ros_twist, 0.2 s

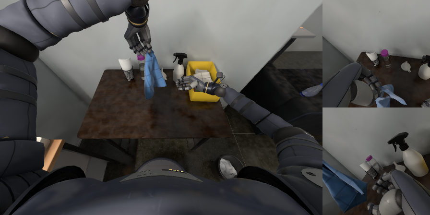R 556 -102 850, -22 95 -21, 97 23 0, 32, tips 15 24 124, 21 71 126, 4 70 125, -13 71 122, -27 73 109. L 563 55 1052, 7 -31 -95, -74 -65 16, 0, tips 15 -42 122, 20 -57 125, 4 -55 124, -13 -52 121, -27 -54 109. Base. Head 0 57. Camera 120 0 1300, 54 0 -84, 0 -100 0

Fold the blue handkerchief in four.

right_twist: {linear: {x: 0.000, y: 0.000, z: 0.000}, angular: {x: 0.00, y: 0.00, z: 0.00}}
right_gripper: {position: 0.032}
right_thumb: {thumb_x: 0.000, thumb_y: 0.000, thumb_z: 0.000}
right_index: {index_x: 0.000, index_y: 0.000, index_z: 0.000}
right_middle: {middle_x: 0.000, middle_y: 0.000, middle_z: 0.000}
right_ring: {ring_x: 0.000, ring_y: 0.000, ring_z: 0.000}
right_little: {little_x: 0.000, little_y: 0.000, little_z: 0.000}
left_twist: {linear: {x: 0.001, y: -0.029, z: -0.016}, angular: {x: -0.20, y: 0.15, z: 0.38}}
left_gripper: {position: 0.000}
left_thumb: {thumb_x: 0.000, thumb_y: 0.000, thumb_z: 0.000}
left_index: {index_x: 0.000, index_y: 0.000, index_z: 0.000}
left_middle: {middle_x: 0.000, middle_y: 0.000, middle_z: 0.000}
left_ring: {ring_x: 0.000, ring_y: 0.000, ring_z: 0.000}
left_little: {little_x: 0.000, little_y: 0.000, little_z: 0.000}
cmd_vel: {linear: {x: 0.000, y: 0.000}, angular: {z: 0.00}}
head: {pan: 0.00, tilt: 0.00}
